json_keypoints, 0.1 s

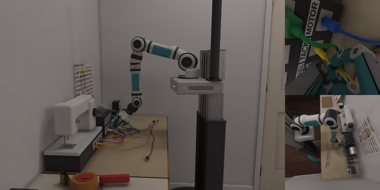R 561 -122 40, 64 -3 -77, -59 62 -52, 22, tips 0 25 112, 9 -4 135, -16 -18 80, -6 6 136, -28 -9 147. Base. Camera 384 1657 561, -1 -99 -15, -100 1 0
{"arm": {"points": [484.3, -117.9, 131.7, 573.7, -135.2, 50.7, 548.8, -109.0, 28.7], "thumb": [0.0, 25.0, 112.4], "index": [8.6, -3.7, 135.0], "middle": [-15.6, -18.5, 80.4], "ring": [-5.8, 5.9, 135.7], "little": [-27.5, -9.2, 147.0]}, "base": [0.0, 0.0, 0.000]}

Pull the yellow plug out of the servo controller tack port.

{"arm": {"points": [474.7, -117.3, 131.8, 563.6, -134.2, 50.4, 539.6, -108.9, 29.1], "thumb": [0.0, 28.3, 106.7], "index": [7.0, -1.7, 133.4], "middle": [-11.9, -16.7, 93.1], "ring": [-3.7, 4.9, 134.2], "little": [-28.0, -9.4, 147.2]}}
